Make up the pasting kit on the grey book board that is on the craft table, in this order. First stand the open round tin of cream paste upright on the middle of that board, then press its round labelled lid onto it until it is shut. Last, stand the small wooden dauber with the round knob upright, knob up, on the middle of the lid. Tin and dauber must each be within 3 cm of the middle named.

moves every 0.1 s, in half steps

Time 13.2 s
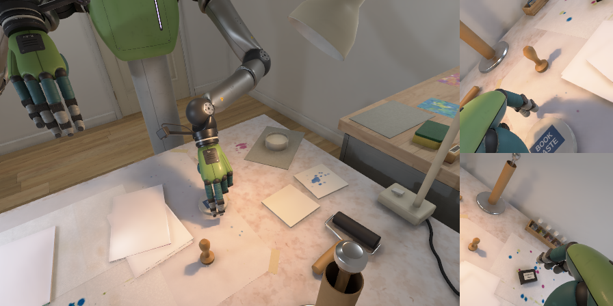C536 R428551358500600500549500413096t515488623i521606624m504606625r487607622l472604602e349549404 L481627376501600499472501596091t515504625i524399626m507397625r490460566l478461559e519573474

L500508500t500503499i500501500m500503500r500500501
L500510500i500499500
L500512500
L500510500
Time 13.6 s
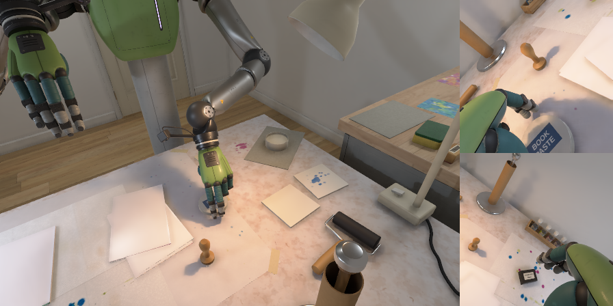C536 R428551358500600500549500413096t515488623i521606624m504606625r487607622l472604602e349549404 L481629376501600499472501596092t515507624i524399626m507400625r490460567l478461559e519573474

L500510500
L500510500
L500510500
L500510500
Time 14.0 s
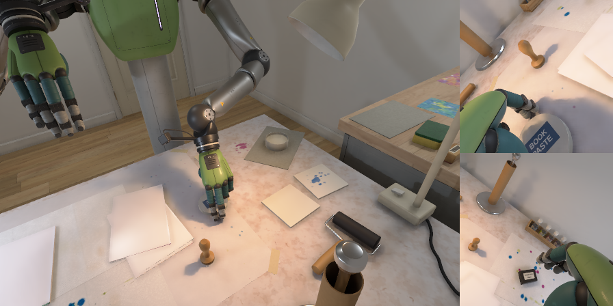C536 R428551358500600500549500413096t515488623i521606624m504606625r487607622l472604602e349549404 L481630376501600499472502596093t515507624i524399626m506400625r490460567l478461559e519573474

L500500500m500499500
hold
hold
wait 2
Lt500499501
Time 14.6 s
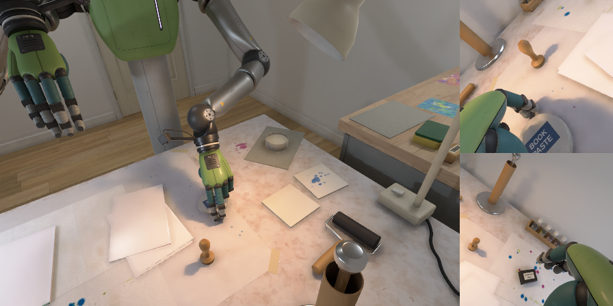C536 R428551358500600500549500413096t515488623i521606624m504606625r487607622l472604602e349549404 L482630376501600499472501596093t515507624i524399626m506399625r490460567l478461559e519574474

Lt500496501i500502500m500503501
Lt500494500i500504500m500506500
L500498500t500496500i500504500m500505500
Lt500497500i500503500m500505500
